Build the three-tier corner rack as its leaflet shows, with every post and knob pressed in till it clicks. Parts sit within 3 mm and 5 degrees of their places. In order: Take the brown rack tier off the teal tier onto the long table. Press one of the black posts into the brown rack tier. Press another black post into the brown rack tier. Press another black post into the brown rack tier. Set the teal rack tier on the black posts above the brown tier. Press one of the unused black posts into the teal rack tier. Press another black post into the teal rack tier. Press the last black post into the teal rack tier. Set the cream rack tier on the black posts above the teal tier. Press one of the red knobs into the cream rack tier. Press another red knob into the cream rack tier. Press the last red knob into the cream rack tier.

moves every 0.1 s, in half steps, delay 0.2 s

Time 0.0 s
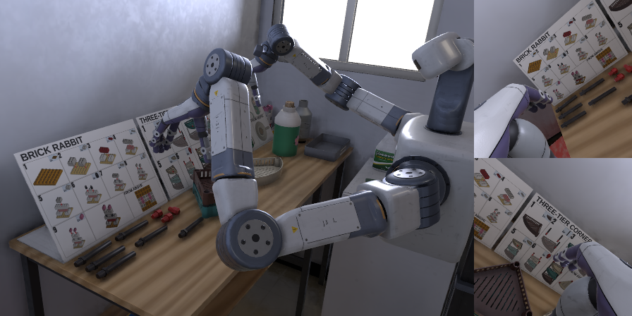C521 R512574569500600500413500549096t515488623i521606624m504606625r487607622l472604602e597567591 L479580461500600500587500451096t515512623i521394624m504394625r487393622l472396602e514594397

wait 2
Li501500500r500511501l500502501
Li502500500m501500500r500542494l502524507
Li502500500m502500500r502563467l506554496
Lr503549448l507560468
Lr502521458l505536455
Ll501510466
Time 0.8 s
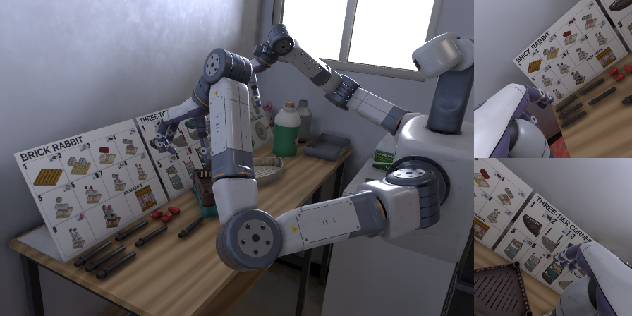C521 R512574569500600500413500549096t515488623i521606624m504606625r487607622l472604602e597567591 L479580461500600500587500451096t515512623i523395624m505394625r489451601l476440605e514594397

Ll500499485
Lr500500498
Lr500500498l500499497
Ri501500500r500489501l500498501 Lr500500498
Ri502500500m501500500r500458494l502476507 Lr500500498
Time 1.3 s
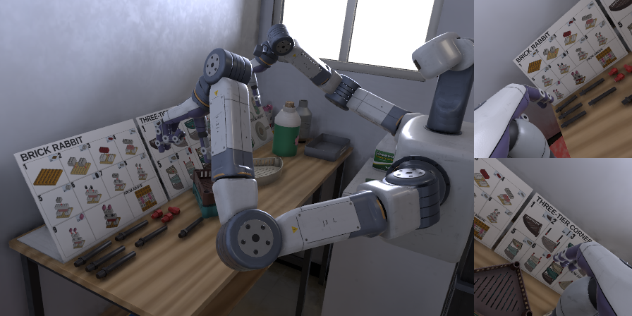C521 R512574569500600500413500549096t515488623i521606624m504606625r487607622l472604602e597567591 L479580461500600500587500451096t515512623i523394624m506394625r490461569l478461561e514594397

Rm502500500r502437467l506446496 Ll501500500
Rr503451448l507440468 Lr500499499
Ri501500500r502479458l505464455 Lr500499499
Rl501490466
Rl500501485
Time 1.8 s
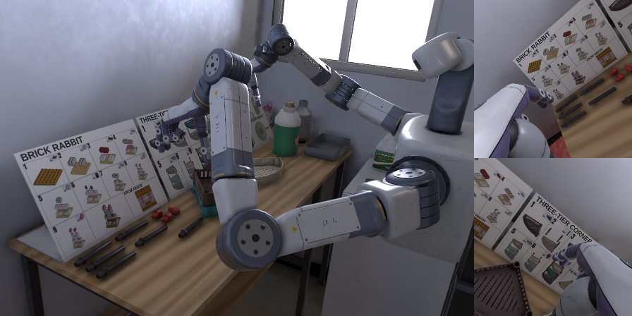C521 R512574569500600500413500549096t515488623i523606624m506606625r490540579l478540585e597567591 L479580461500600500587500451096t515512623i523394624m506394625r490460567l479461560e514594397

Rr500500498
Rr500500498l500501497
R498502496497500501500r500500498
R497504491493500500500r500500498
R495508485487500501500e503500502
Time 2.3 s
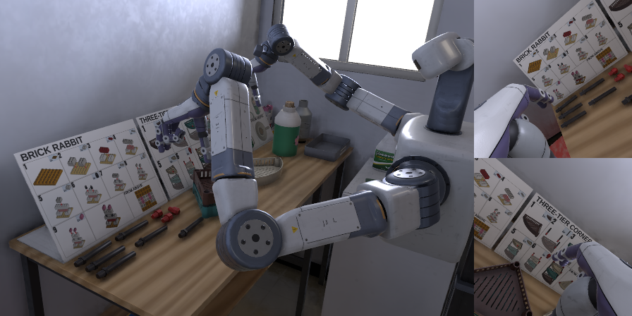C521 R512574569500600499413500549096t515488623i524605624m506606625r490539569l478539560e597567591 L479580461500600500587500451096t515512623i523394624m506394625r490460566l479461560e514594397

R494510477483500504500r500501499l501500500e507498504
R492510471478500505500r500501499e502506504
R492512464472500503500e502508504
R491512459466502502500e502508504
R492510454460504503500e504506505
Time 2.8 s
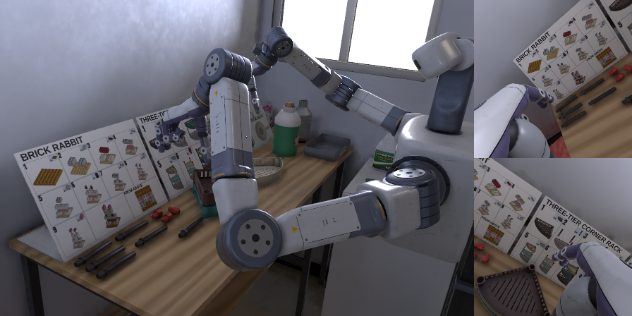C521 R510576563497599485413505548096t515488623i524605624m506606625r490540567l479539559e597568591 L479580461500600500587500451096t515512623i523394624m506394625r490460566l479461560e514594397

R491510447454506501500e504508505
R495506442448506500500e507508507
R494500439442508498500e507508507
R495492437437512495500e507510507
R496484436433514490500e506512506
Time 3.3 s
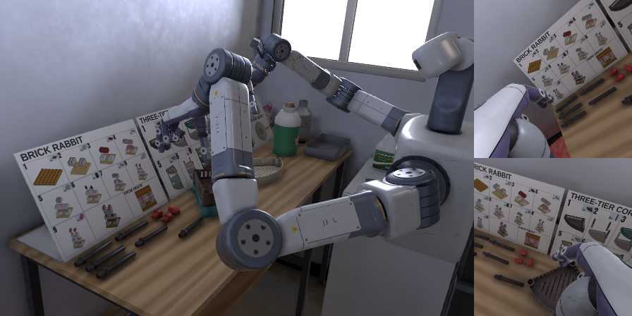C521 R508577548495585447415524546096t515488623i524605624m506606625r490540567l479539559e598570592 L479580461500600500587500451096t515512623i523394624m506394625r490460566l479461560e514594397

R497474438426516486500e507510507
R495466445421520482500e509512508
R494458453417522477500e511512509
R491450463411524471500e511512509
R486444477408526465500e511518509
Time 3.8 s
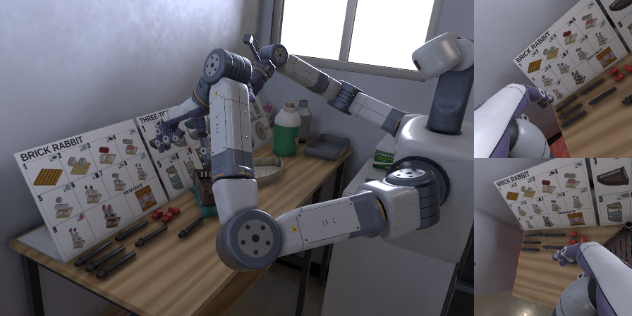C521 R507570530491536407426560531096t515488623i524605624m506606625r490540567l479539559e600572594 L479580461500600500587500451096t515512623i523394624m506394625r490460566l479461560e514594397

R481442493406526458500e509518508
R475440510402526453500e509518508
R470446528399526449500e509516508
R464454545397526443500e515516510
R457466563394524439500e513516509
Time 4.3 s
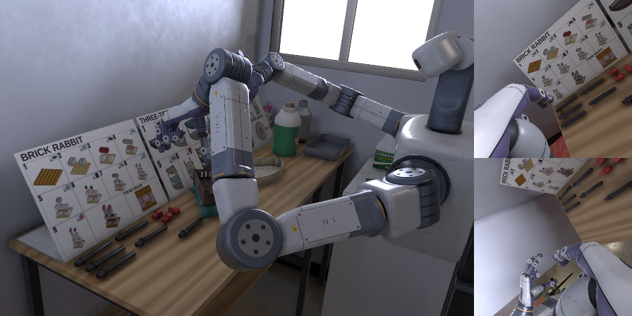C521 R501552527466462414457588478096t515488623i524605624m506606625r490540567l479539559e602576596 L479580461500600500587500451096t515512623i523394624m506394625r490460566l479461560e514594397

R453482577394524436500e515516510
R451502587390522434500e513518509
R453522596389522433500e513518509
R455546599390522431500e515518507
R457566601386522429500e512516508 Le499502502
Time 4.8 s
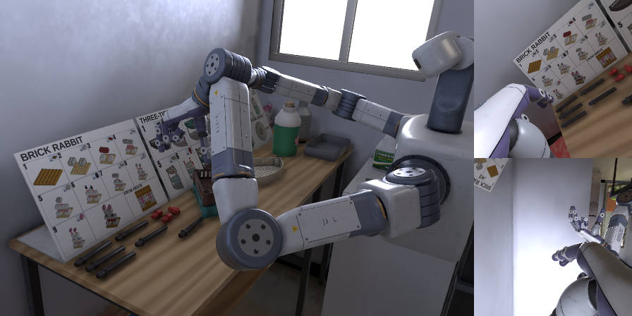C521 R489545546425439474486553417096t515488623i524605624m506606625r490540567l479539559e606579598 L479580461500600500587500451096t515512623i523394624m506394625r490460566l479461560e514593397

R459588597383524427500e507512504
R463608590380532425500
R471624579381538426500
R482630562391544430500
R496626547402548434500
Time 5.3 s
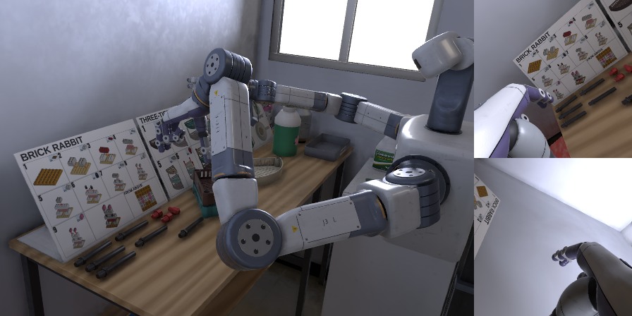C521 R476570576407516532465458417096t515488623i524605624m506606625r490540567l479539559e608582600 L479580461500600500587500451096t515512623i523394624m506394625r490460566l479461560e514594397

R509622534410550437500e483490489
R521616526416554441500e483486489
R533604519425558447500e483484489
R543596511433560449500e483488489
R549584505440562452500e482488488
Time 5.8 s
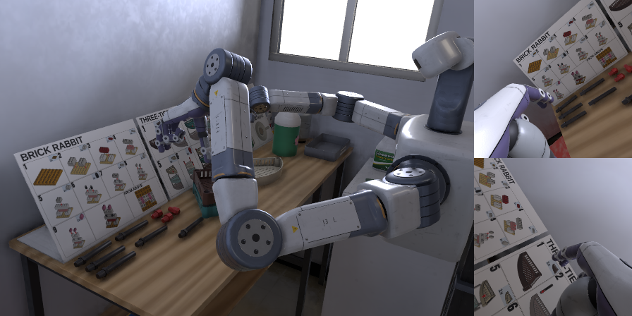C521 R478603586446581522416448484096t515488623i524605624m506606625r490540567l479539559e604581598 L479580461500600500587500451096t515512623i523394624m506394625r490460566l479461560e514594397

R549572501450560456500e478486486
R546558499461560461500
R539544499474558467500
R532532499485556471500
R521518501495552478500
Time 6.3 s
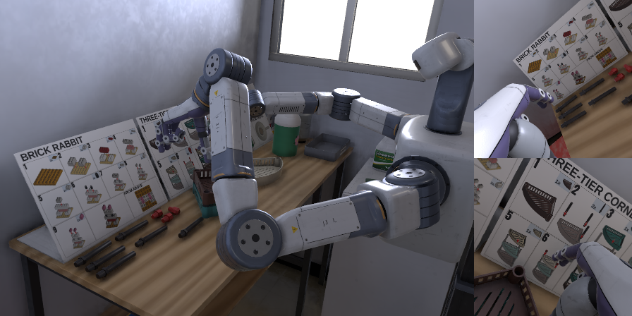C521 R493626586490599490417497555096t515488623i524605624m506606625r490540567l479539559e600578595 L479580461500600500587500451096t515512623i523394624m506394625r490460566l479461560e514594397

R512506503503546485500
R507500504507542490500
R505496503510538492500
R503494502512532496500
R501492503513528499500
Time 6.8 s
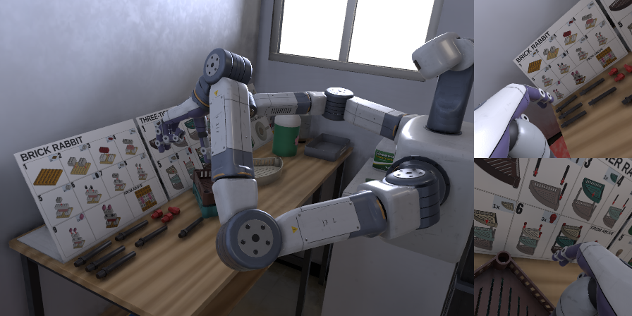C521 R498629587501599489449509586096t515488623i524605624m506606625r490540567l479539559e593577589 L479580461500600500587500451096t515512623i523394624m506394625r490460566l479461560e514594397

R501492503510524499500
R501492503509518501500e487502487
R501494503506514502500e491506492
R500496500504508500500
hold
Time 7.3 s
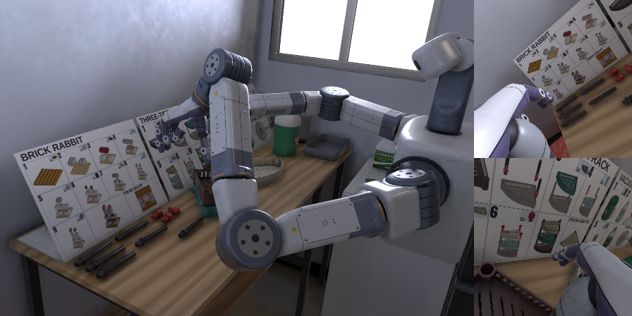C521 R498627588500600499470501595096t515488623i524605624m506606625r490540567l479539559e587575584 L479580461500600500587500451096t515512623i523394624m506394625r490460566l479461560e514594397

hold
hold
R502514501500502500500t500511501i500485501m500488500 L505510518500504500500t500489501i500515501m500512500e500498500
R502528501 L508522539500508500500e500492496
R502534501t500513501i500488500m500488500 L513536561500510500500t500487501i501512500m500512500e499488497
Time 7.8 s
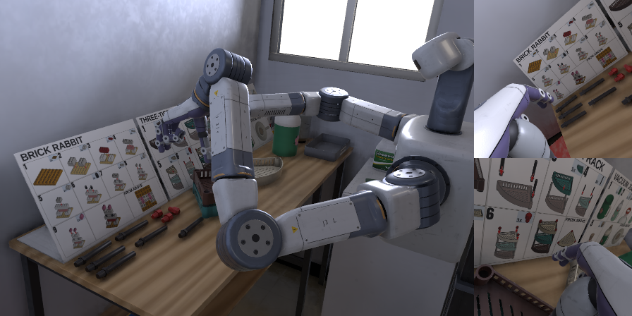C521 R498627588500600500472500596096t515488623i524604625m506606625r490540567l479539559e586576583 L479580462500600500587500451096t515512623i523395625m506394625r490460566l479461560e514594397

R499530502t500512500i500489500m500488500 L517546577500514500500t500488500i501511500m500512500e497486505
R499518502t500512500i500488500m500488500 L520552587500516500500t500488500i500512500m500512500e493500519
Rt500511500i500488500m500488500 L522554591502518501500t500489500i500512500m500512500
Rt500511500i500488500m500488500 L523558593503518499500t500489500i500512500m500512500
Rt500510500i500495500m500488500 L523558593501518498500t500490500i500505500m500512500
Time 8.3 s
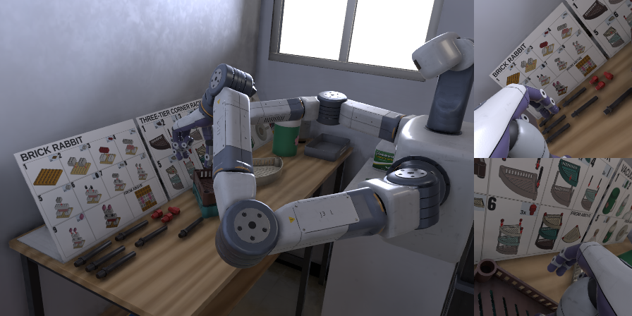C521 R498634588500600500473500596058t515509624i524580626m506584625r490540567l479539559e586579583 L484591480500600499581500441058t515491624i524420626m506416625r490460566l479461560e513592399

Rt500510500i500494500m500495500 L523558593500518500500t500490500i500506500m500505500
Rt500503500m500495500 L521556592500516500500t500497500m500505500
Rt500503500 L521556592502518501500t500497500
Rt500502499i500498499r500500499 L523556593502518501500t500498499i500502499m500502499
Rt500508499i500496499m500496499r500500498l500500499 L523556593502518501500t500492499i499504499m500504499r500500498l500500498
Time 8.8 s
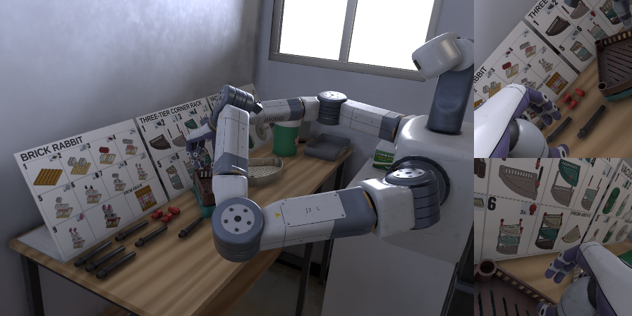C521 R498634588500600500473500596033t515522625i524569626m506571626r490540567l479539559e586579583 L490606505500600500570500429033t515478625i524430626m506429625r490460566l479461560e510599414

Rt500501500i500501500m501500500r500500499l500499500 L524556596500518500500t500499500i500499500m501500500r500500499l500501500
L523556593500516500500l500500501
Rm500502500r500500501l500500501 L522554591502516501500r500500501l500500501
Rt500499500 L519554581502516501500t500501500m500499500
R501500498 L516554567502512501500
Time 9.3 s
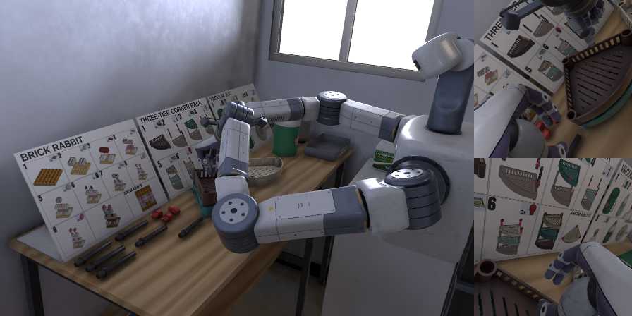C521 R498634588500600500473500596029t515525624i524569625m507569625r490540565l479539559e586579583 L496621529500600499558499418029t515475624i524431625m507431625r490460566l479461560e511606432

L508550539502506501500
L501544513
L498528499
hold
hold
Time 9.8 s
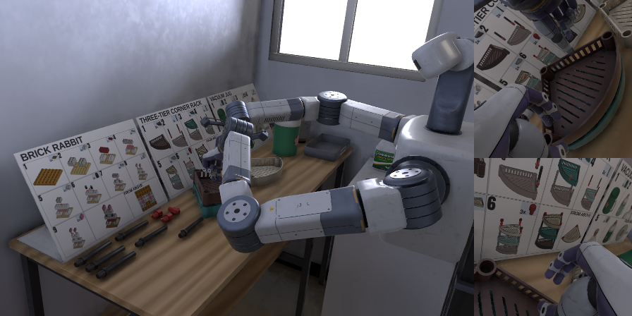C521 R499634588500600500473500596030t515524624i524569625m506569625r490540566l479539560e586579583 L498634541500600500552500414030t515476624i524430625m507430625r490460566l479461560e514612442

hold
R499516502 L500516500499502497500
R499532502 L498532499
R500542500 L497542501
R500540500 L497540501
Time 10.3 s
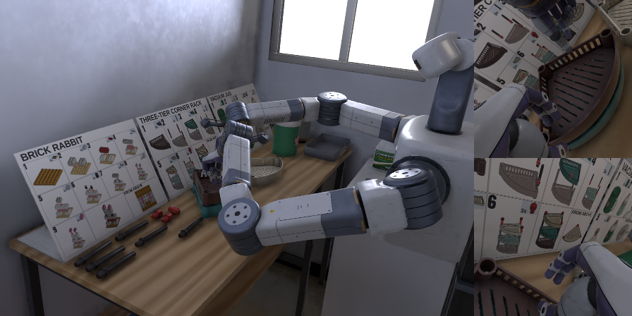C521 R499636588500600500473500596030t515524624i524569625m506569625r490540566l479539560e586580583 L498636541501600500551500414030t515476624i524430625m507430625r490460566l479461560e514613441

R500540500 L500540500
R500534500 L500534500
R500520500 L498520499
R500506500 L500508500
hold
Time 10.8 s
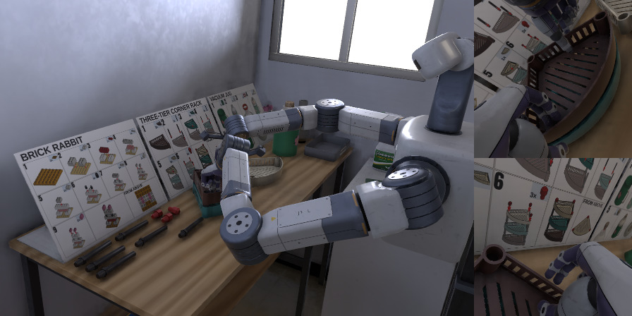C521 R499646588500600500473500596030t515524624i524569625m506569625r490540566l479539560e586586583 L498646541501600500551500414030t515476624i524430625m507430625r490460566l479461560e516618440

hold
Rt500505500i500495500m500496500 Lt500495500i500505500m500505500
hold
Ri500495500m500496500 Li500505500m500505500
Rt500504500i500495500m500495500 Lt500496500i500505500m500505500
Ri500495500 Li500505500m500505500
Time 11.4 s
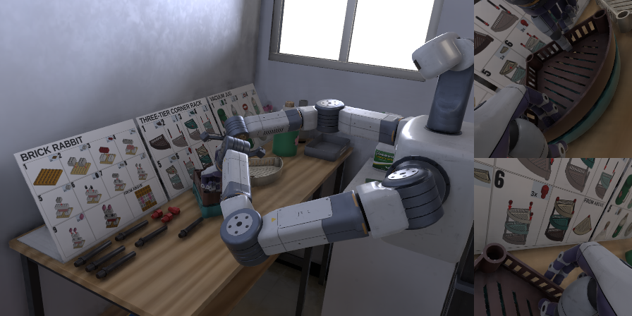C521 R499646588500600500473500596023t515528624i524566625m506566625r490540566l479539560e586586583 L498646541501600500551500414023t515472624i524434625m507434625r490460566l479461560e516619440

Rt500504500i500495500m500495500 Lt500496500i500505500m500505500
Rt500504500i500495500m500495500 Lt500496500i500505500m500505500
Rt500504500i500495500m500495500 Lt500496500i500505500m500505500
Rt500504500i500495500m500495500 Lt500496500i500505500m500505500
Rt500504500i500494500m500495500 Lt500496500i500506500m500505500
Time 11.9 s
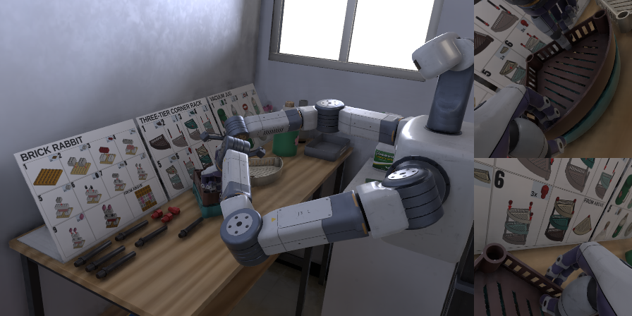C521 R499646588500600500473500596011t515533624i524558626m506559625r490540566l479539560e586586583 L498646541501600500551500414010t515467624i524442625m507442625r490460566l479461560e516619440

Rt500504500m500495500 Lt500496500i500505500m500505500
Rt500504500i500499499m500496500 Lt500499499i499502499m500501499
Rt500507497i499495498m500497498r500500499l500500499 Lt501486495i498506497m499506497r500500498l500500499
Rt502521491i497489495m499492494r500500497l500500497 Lt503473488i496512494m498512493r500500497l501500497
Rt504532484i495483493m499486491l501500497 Lt505465482i496517492m498516490r500500497
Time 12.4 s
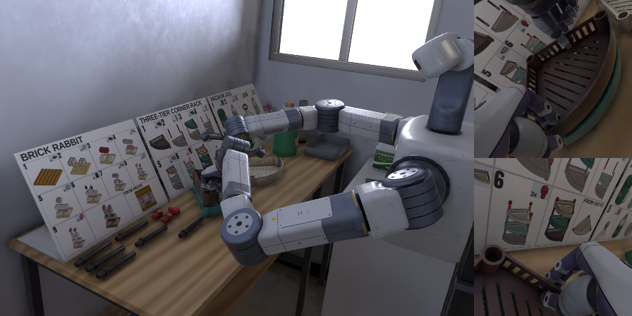C521 R499646588500600500473500596001t515537625i524553626m506553626r490540566l479539560e586586583 L498646541501600500551500414002t515464625i524447626m507447626r490460566l479461560e516619440

Rt505533482i495482492m499485491r500500497 Lr500500497l501499497
Rr500500497l501501497 Lr500500497
Rt505533482r500500497 Li501517492r500500497l500500498
Ri496482491r500500497l500500498 Lr500500497l500500498
Rt505532483i497481491r500501497l500500498
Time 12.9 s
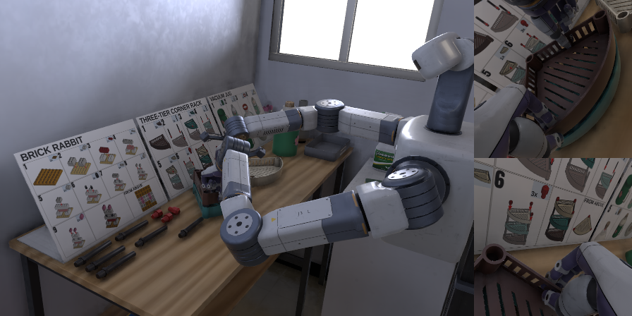C521 R498646588500600500473500596000t515539624i522552626m505552624r490540562l479539556e586586583 L498646541501600500551500414000t514461623i517448625m506448625r490460562l479460556e516619440

Lt503467483i496515493r500499497l500499498
Ri495482491r500501498l500501498 L501498498
R499494497 L501494498
R500488500 L500488500t501466482i493514493r500499499l500499498
R500478500i497482491r500501499l500501499 L500478500
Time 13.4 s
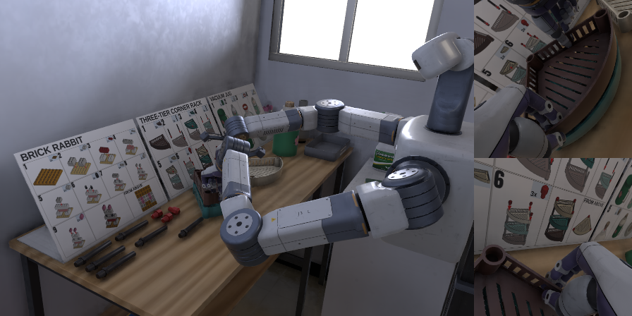C521 R499646588500600500473500596000t515540624i523552626m505552624r490541558l479540553e586586583 L498646541500600500551500414000t518462624i527449625m507448624r490459558l478459553e516619440

R500470500 L502470501
R500466500 L503468499r499499499
R502470501r499501499 L500470500
R502482501 L500482500
L500494500
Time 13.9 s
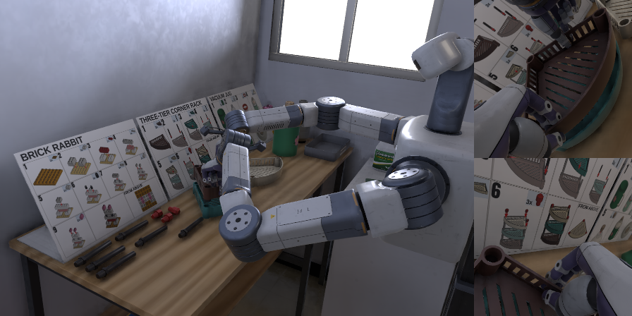C521 R498640588500600500473500596000t515540624i523552625m505552624r490542557l478542551e586583583 L498640541501600500551500414000t517462624i525449625m507448624r490458556l478459551e515616440

hold
hold
R515500484499500502500e512488510 L515500484
R533500464e517492518 L533500464499500502500
R554498442e529492526 L551498443t500467483i495515493m498515492r500499500
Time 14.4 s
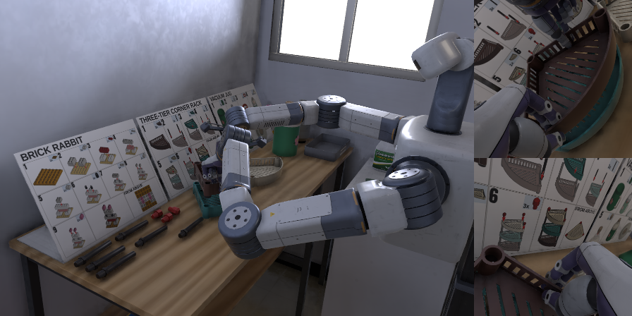C521 R499638588500600500473500596000t515540624i523552625m505552624r490542556l478542551e586582583 L498638541501600500551500414000t517461624i525448625m507448624r490458556l478458551e515615441

R568496427499500502500e530492527 L565496428501500503500
R578500419e525496523 L575502420
R578498417499500502500e521500519 L578500417499502502500
R576506416e512500510 L578506417
R575518417500500500500 L576518418
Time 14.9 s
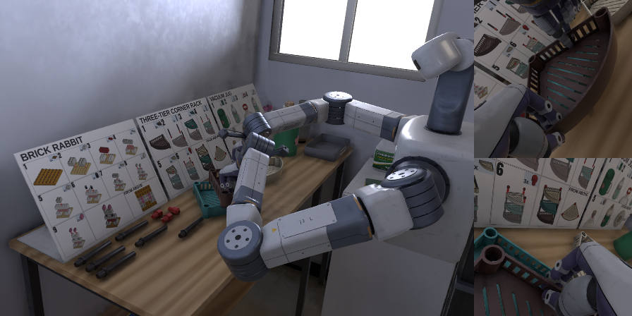C521 R515638571497600500473500596000t515540624i523552626m505552624r490542556l478542551e593580589 L514638524498600501551501414000t517461624i525449625m507448625r490457556l478458551e515619427

R567532426 L567534426499500502500
R555552440 L556554439
R539558458498502499500 L539560458
R520552477 L521554478
R508544491e494518494 L507542493498502499500
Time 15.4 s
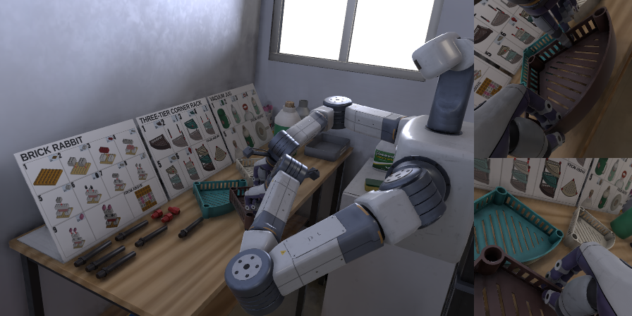C521 R532646552496600500473499596000t515539624i523552625m505552624r490542556l478542551e594585590 L531646505497600501550502414000t517461624i525448625m507448625r490457556l478458551e520624409

R502534497 L503532499
R501524498 L500524500
R501518498 L500518500
R500510500 L500510500
hold
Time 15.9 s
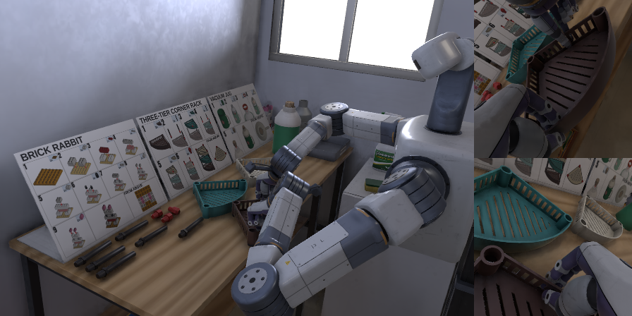C521 R534656551496600500474499597000t515540624i523552626m505552624r490542556l478542551e593590589 L533656503497600500550501413000t517461624i525449625m507448625r490457556l478458551e524628404

hold
Rt501517493i498490496m500493496 L500504500500500500500t499482493i497508497m498507496
R500500500t500501500i500500501m500499500 Lt501500500i500501500m500501500
R500496500t500498500i500502500m500502500 Lt500502500i500498500m501498500
R500490500t500496500i499504500m500504500 Lt500504500i501495500m501496500
R500472500t500490500i501511500m500511500r500499502l500499501 L500502500t499509500i500488500m501487500r500501502l500501501
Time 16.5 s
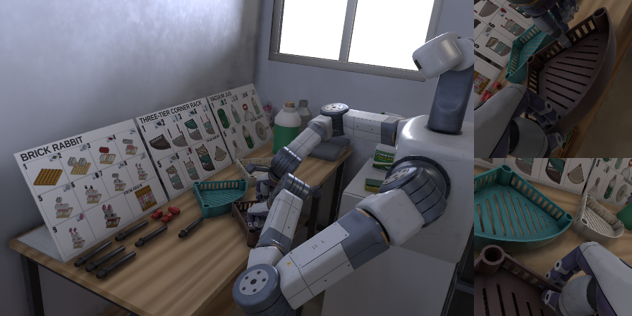C521 R534656551496600500474499597000t515539624i524553626m505553625r490542556l478542551e593591589 L533656503497600500550502413000t516463624i525448626m506448625r490457556l478458551e524629404

R500452500500498500500t500485500i500520498m500515501r501497503l500500503e502470504 L500498500t499514500i500484500m499485500r500500504l501503503
R501440498503494499500t500490500i500516497m501511500r500499506l500499503e501442503 L500492500t499508500i499490500m499490500r500501504l501502505e499498502
R504434498506488499500t500496500i500508499m501505500r500499504l501497504e503432502 L500488500t499502500i498496500r500503504e493492503
R503436495507476497500m501502500r500500503l501498504e508438503 L500474500r500502504l500500502
R503442495508468495500i500499500r500500502l501499503 L498460499r500501505l500500502
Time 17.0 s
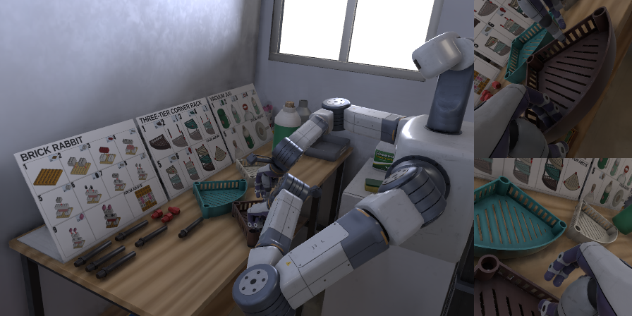C521 R534647551496600500472499596029t515524624i523569625m505568625r490540560l478541554e593584590 L533656503497600500550502413028t516476624i525433625m507433625r490458560l479461554e524629404

R506446494510464495500i500499500r500500502 L488450504500496500500r500499503
R506446494510462495500r500500502l500500502 L474448511500494500500r500500502l501500502
R506448494510462495500r500500502 L448466526500488500500
R505448496510462495500r500500502 L420486539500480500500l500500502
R505448496510462495500 L404498545500476500500
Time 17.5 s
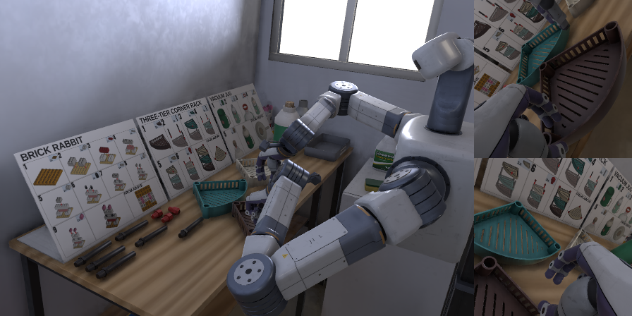C521 R535632549499600508446493584030t515524624i524570625m506569625r490540564l479539558e596571591 L530646504497600500552502414027t515474624i524432625m507432625r490460565l478461557e520624407

R506446494510462495500 L398500544502472501500l500500501
R509446494510464495500e529462507 L399500539501468503500e489490543
R509448494510464495500e531462508 L403500533501466503500e489488543
R506446494510462495500 L404500526501464503500
R506448494510462495500 L412502522501462503500
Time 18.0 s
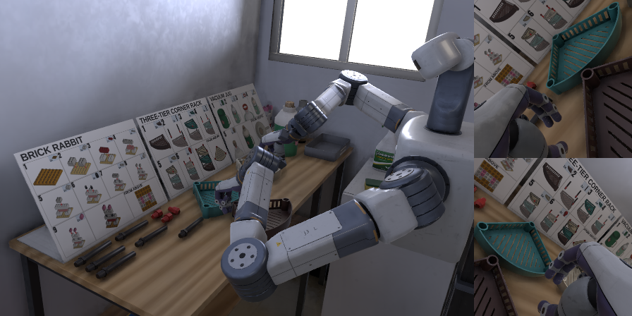C521 R537619549499599516423489563030t515524624i524570625m506569625r490540566l478539559e603562594 L509644514497600500567502426027t515474624i524433625m507432625r490460566l478461559e517622418

R506446494509462497500e532488513 L418506521501464503500
R508448495509464497500e530492512 L430510517501468503500
R508448495510464495500 L455524511501480503500
R508446495510462495500 L481534504
R506444494510462495500 L496528500
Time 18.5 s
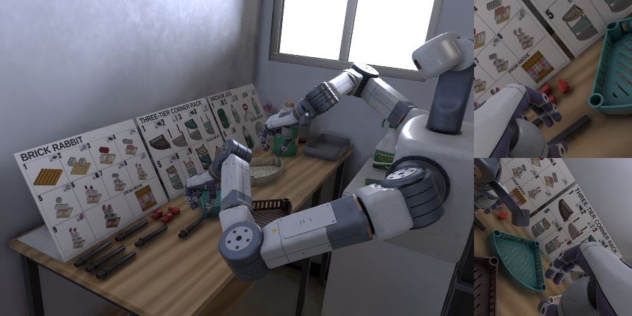C521 R539603547496597526405488529030t515524624i524570625m506569625r490540566l478539559e612556597 L483645521496600498588502453027t515474624i524433625m507432625r490460566l478461559e516620429

R508446495510464495500 L499510497502498501500
R508448495509464497500
R508454495509466497500
R504464498507474497500
R502476497504482498500
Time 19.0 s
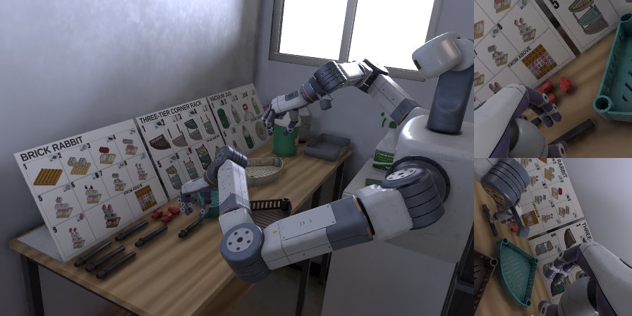C521 R540589546490594533401491494030t515524624i524570625m506569625r490540566l478539559e619553599 L481650521496600499590503457027t515474624i524433625m507432625r490460566l478461559e517622430

R501488498503490499500
hold
hold
hold
L502518501499500502500
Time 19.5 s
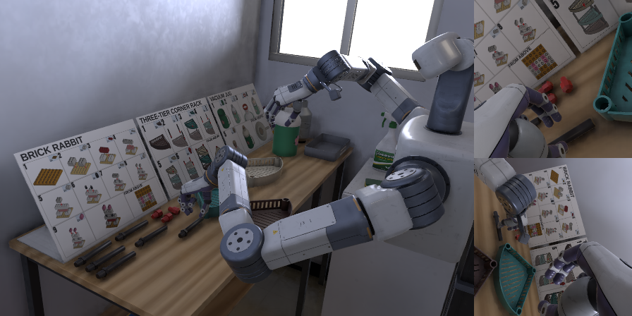C521 R541583546486593535402493479030t515524624i524570625m506569625r490540566l478539559e622552599 L481650521496600499590503457027t515474624i524433625m507432625r490460566l478461559e517622430

R500500500 L502534501
L500542500
L498538499
L500532500
L502522501
